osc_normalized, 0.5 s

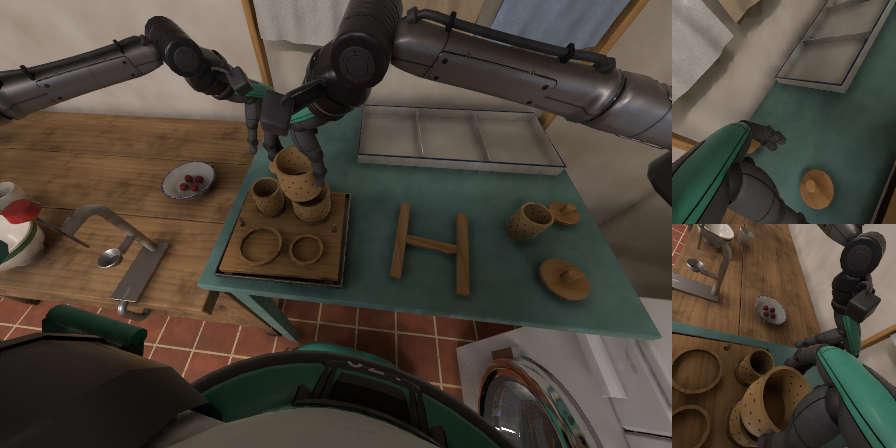R 380 157 157, 0 -1 -100, 37 93 0, 70, tips 16 4 125, 23 88 125, 6 89 125, -10 42 56, -22 42 51. L 518 278 104, -1 0 -100, -92 38 1, 96, tips 15 8 124, 24 -103 125, 6 -103 125, -10 -40 66, -21 -39 60. Base. Head 14 52. Camera 109 19 435, 53 15 -83, 25 -97 -2

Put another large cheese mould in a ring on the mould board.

[-0.406, 0.282, -0.047, 0.000, 0.000, 0.000, -0.14, 0.000, 0.000, 0.000, 0.000, 0.000, 0.000, 0.000, 0.000, 0.000, 0.003, 0.007, -0.004, 0.000, 0.000, 0.000, 0.015, 0.011, -0.111, 0.000, 0.000, 0.000, -1.00, 0.000, 0.000, 0.000, 0.000, 0.000, 0.000, 0.000, 0.000, 0.000, 0.000, 0.000, 0.000, 0.000, 0.000, 0.000, 0.000, 0.000, 0.000, 0.000, 0.000]
